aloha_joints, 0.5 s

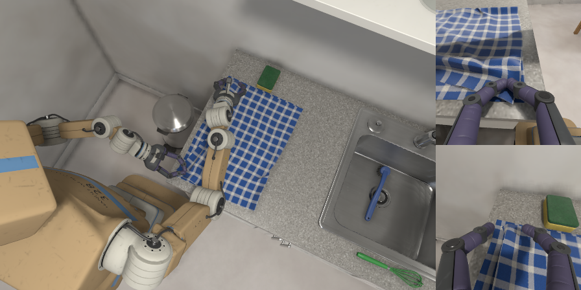R joints 36 12 -18 79 -17 -49 120, 659 -215 980, 84 15 -53, 17 -99 -1, 41, tips 0 -29 146, 0 29 146. L joints 34 -2 -62 89 -45 -31 129, 287 -192 924, 6 -83 -55, -100 -7 0, 0, tips 0 4 146, 0 -7 147. Torso joints 556. Camera 141 -389 1956, 27 12 -96, 43 -90 1
[0.601, -0.030, -1.080, 1.553, -0.788, -0.533, 2.254, 0.00, 0.000, 0.004, 0.146, 0.000, -0.007, 0.147, 0.626, 0.203, -0.317, 1.373, -0.303, -0.857, 2.094, 0.33, 0.000, -0.029, 0.146, 0.000, 0.029, 0.146, 0.556]

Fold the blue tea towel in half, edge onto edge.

[0.599, -0.030, -1.082, 1.548, -0.785, -0.532, 2.250, 0.00, 0.000, -0.004, 0.141, 0.000, 0.006, 0.140, 0.481, 0.283, -0.266, 1.560, -0.357, -0.904, 2.152, 0.23, 0.000, -0.022, 0.146, 0.000, 0.022, 0.146, 0.557]
